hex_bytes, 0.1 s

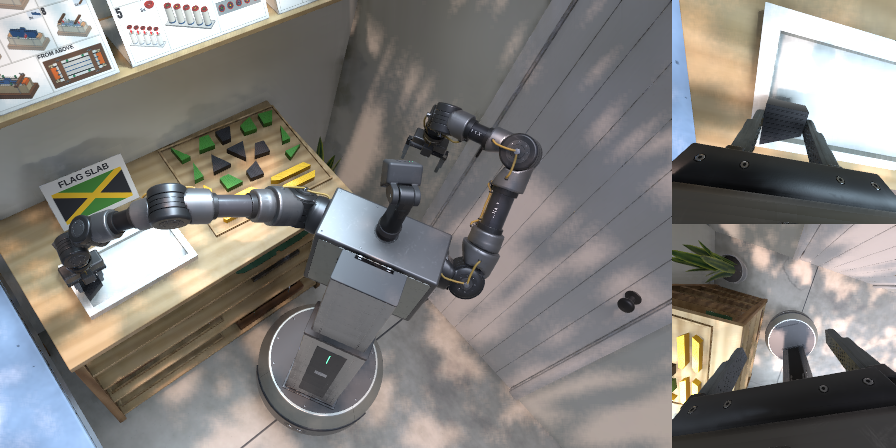R 517 1300 1095, 0 100 0, 93 0 -36, 110. L -478 1505 660, 0 100 0, 77 0 64, 54. Base. Camera 1574, 15 84 53, 98 -17 0

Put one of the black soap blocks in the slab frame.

8008008008008008000007FB80A8208008008008BE800800800
